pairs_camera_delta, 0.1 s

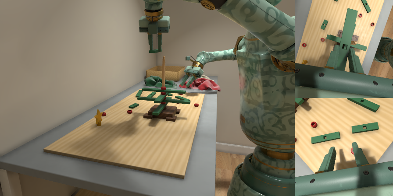R 227 -83 1280, -58 80 -16, -53 -21 82, 40. L 34 -204 864, 7 78 62, 98 7 -20, 23. Base. Camera 341, 0 -96 -26

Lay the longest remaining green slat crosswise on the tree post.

R: position x=+10 y=+1 z=+29 rotation rx=+0.0 ry=+3.5 rz=+1.0 | L: position x=+3 y=+5 z=+10 rotation rx=+0.0 ry=+4.6 rz=+1.3 grip=-23 | base forward=+0 left=+0 turn_left=+0.0
